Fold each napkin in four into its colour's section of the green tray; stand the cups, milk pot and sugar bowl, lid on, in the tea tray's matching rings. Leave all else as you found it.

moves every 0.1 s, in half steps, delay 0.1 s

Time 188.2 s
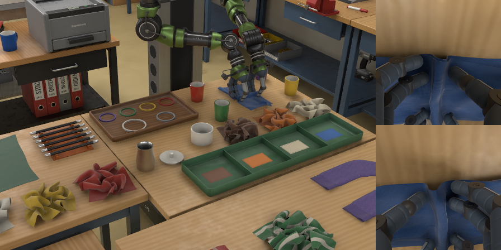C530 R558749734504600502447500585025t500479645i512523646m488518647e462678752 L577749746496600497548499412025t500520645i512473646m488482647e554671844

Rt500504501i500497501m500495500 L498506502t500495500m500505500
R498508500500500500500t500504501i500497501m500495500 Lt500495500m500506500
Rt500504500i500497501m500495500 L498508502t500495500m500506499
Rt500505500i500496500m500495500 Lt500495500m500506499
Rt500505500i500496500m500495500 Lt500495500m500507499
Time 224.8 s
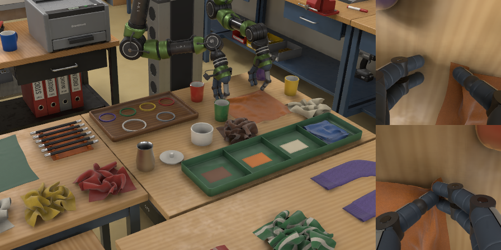C530 R538748729499600500449500586000t500492645i512502646m488504647e444700755 L582748764491600502561508421034t500526646i512475647m488475646e540688855

R483506530 L481506541
R487504524 L485506530
R491504513 L490506519
hold
hold
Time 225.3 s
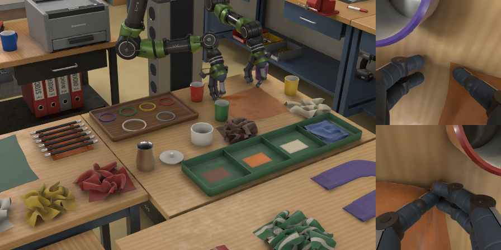C530 R534749734499600500449500586000t500492645i512502646m488504647e440699753 L578749772492600503561508421034t500526646i512475647m488475646e538683862

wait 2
R498502502t500514493i500491495m500489494 L498506504
R495502507t500502497i500503498m500501498 L497506508
R493502511t500489500i500516500m500514500 L495506513
R494502515t500484501m500519500 L494506515
R494500515t500482502i500520501m500519501 L494506517
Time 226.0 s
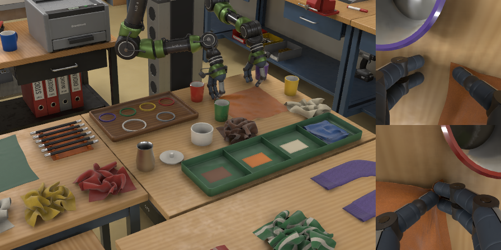C530 R533749735499600500449499586000t500491644i512505645m488506646e439699752 L578749773492600503561508421034t500526646i512475647m488475646e538682863

R494500515t500489501i500512501m500513501 L494504517
R494502515t500493500i500507500m500506500 L494506517
R494502515t500496500i500502500m500501500 L494506515
R494502515 L496506515
R494502515t500500501m500499500 L496506515
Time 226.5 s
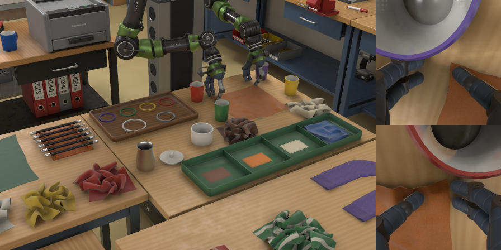C530 R532749738499600500449500586033t500473645i512523646m488524646e438698751 L577749775492600503561508421033t500526646i512475647m488475646e536680865

R494504515t500501501 L494504515
R494504517t500502501 L494504515t500501500
R494504517t500503500 L494506515
R494506517t500503500 L494504515
R493506513t500503500 L495504513
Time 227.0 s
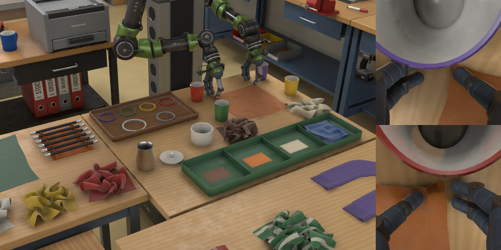C530 R531749741500600500449500586033t500473646i512523646m488523646e437698749 L576749778491600503561508421034t500526645i512475647m488475646e535678867

Rt500503500
R496504504t500503500
Rt500503500 Lt500499500
hold
hold
